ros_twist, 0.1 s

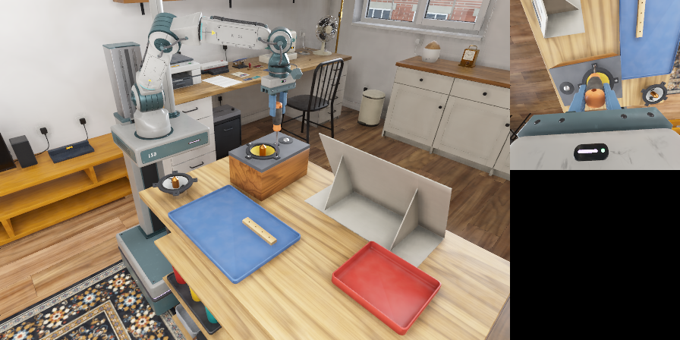R 590 251 322, 0 0 -100, -3 -100 0, 31. Base. Camera 1314 -454 718, -65 54 -53, 64 77 0

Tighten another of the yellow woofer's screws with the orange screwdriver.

twist: {linear: {x: 0.001, y: 0.001, z: -0.021}, angular: {x: 0.02, y: -0.05, z: -0.09}}
gripper: {position: 0.022}
cmd_vel: {linear: {x: 0.000, y: 0.000}, angular: {z: 0.00}}
